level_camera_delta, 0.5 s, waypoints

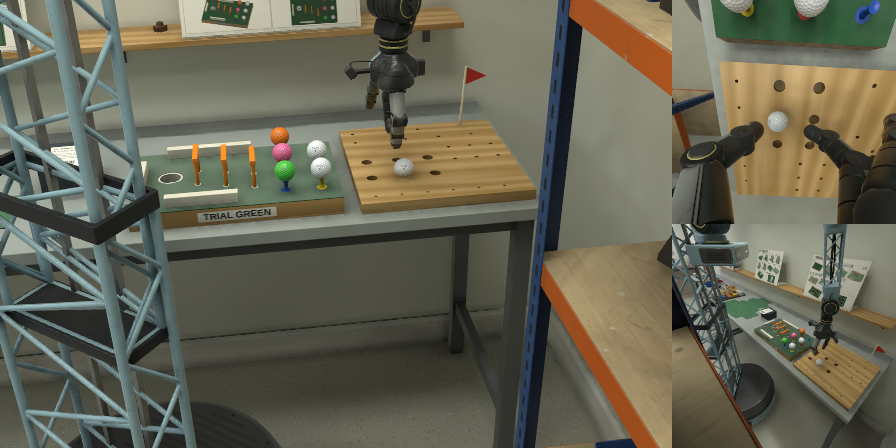R 98 728 1667, -1 100 0, -12 0 99, 54, tips 0 -39 176, 30 124 157, 0 38 178, -30 124 157. Base. Camera 832, -2 50 87, 100 3 0

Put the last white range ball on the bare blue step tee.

R524538492500500499501t500499500i500499501m500501500r500500500 B500500500
